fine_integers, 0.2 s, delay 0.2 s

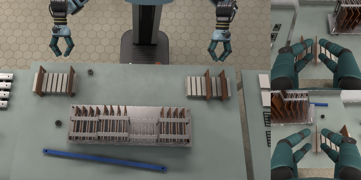R 473 -413 243, 82 0 -57, 0 -100 0, 21, tips 19 -18 131, 19 19 131, -19 18 131, -19 -18 131. L 475 336 238, 82 0 -57, 0 -100 0, 11, tips 19 14 131, 19 -13 131, -19 -14 131, -19 14 131. Base. Camera 973 -41 1243, -31 -2 -95, -3 100 -1
47287,-41335,24285,-27847,55,-14519,2065,1890,-1818,13132,1857,1867,13125,-1857,1797,13113,-1857,-1811,13128,47525,33572,23834,27820,73,14544,1089,1867,1381,13123,1857,-1328,13092,-1857,-1373,13108,-1857,1375,13079,0,0,0

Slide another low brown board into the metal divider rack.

47307,-41331,24253,-27858,45,-14521,2035,1888,-1839,13176,1857,1822,13156,-1857,1882,13157,-1857,-1845,13138,47820,33331,16091,27927,136,14578,1130,1867,1329,13139,1857,-1362,13104,-1857,-1406,13120,-1857,1408,13090,-2,-10,-2
